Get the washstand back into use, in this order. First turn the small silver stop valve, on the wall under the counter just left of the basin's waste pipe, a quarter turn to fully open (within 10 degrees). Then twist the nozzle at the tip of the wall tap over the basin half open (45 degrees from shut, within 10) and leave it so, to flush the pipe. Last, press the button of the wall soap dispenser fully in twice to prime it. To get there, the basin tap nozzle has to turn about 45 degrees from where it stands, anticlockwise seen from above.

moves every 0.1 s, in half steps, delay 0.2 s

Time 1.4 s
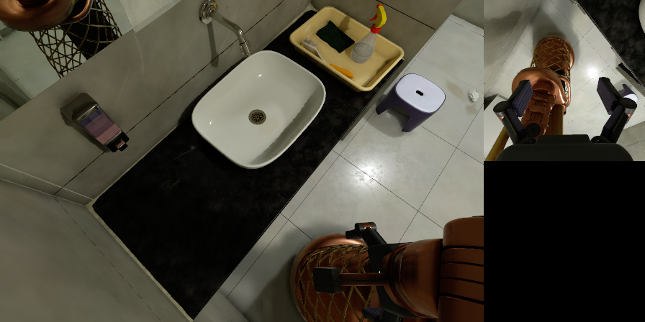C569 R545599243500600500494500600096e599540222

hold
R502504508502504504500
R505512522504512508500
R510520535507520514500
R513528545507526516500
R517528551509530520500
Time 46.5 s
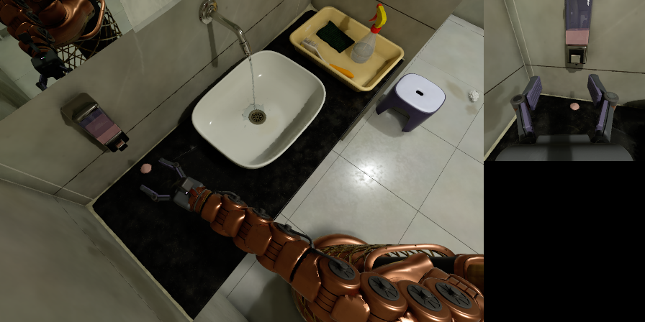C569 R441646298412501547547500588072e542624234

hold
hold
hold
hold
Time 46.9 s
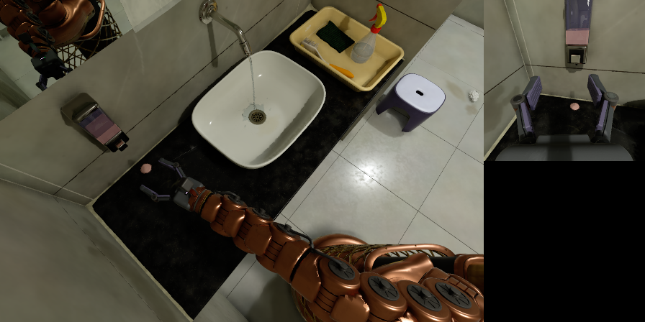C569 R441646298412501547547500588072e541624234

hold
hold
hold
hold
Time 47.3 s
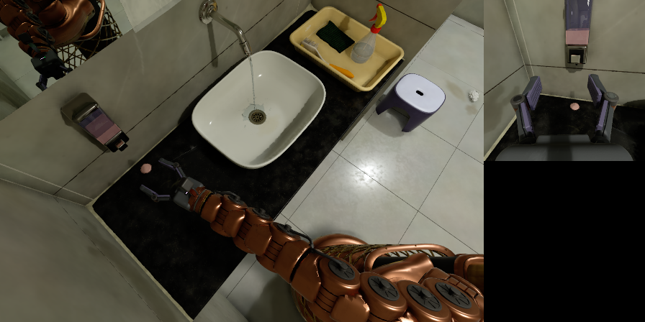C569 R441646298412501547547500588072e541624234

hold
hold
hold
hold
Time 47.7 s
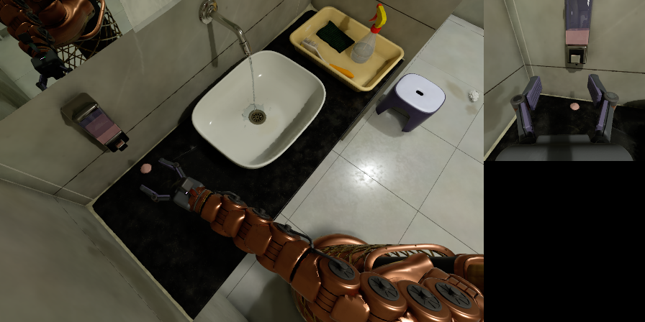C569 R441646298412501547547500588072e541624234

hold
hold
hold
hold
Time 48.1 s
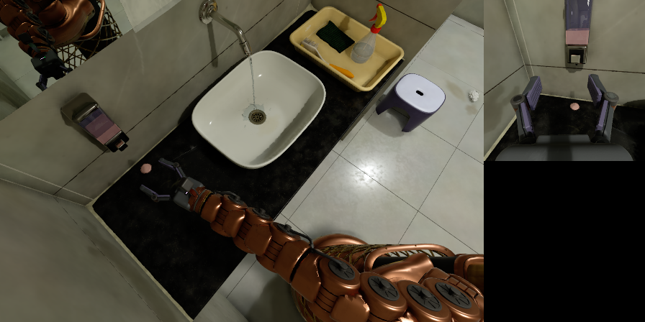C569 R441646298412501547547500588072e541624234

hold
hold
hold
hold
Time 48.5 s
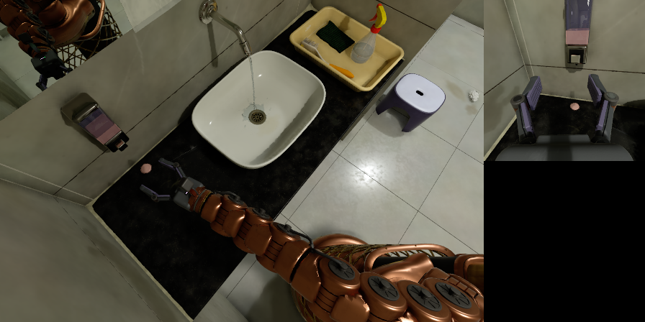C569 R441646298412501547547500588072e541624234

done
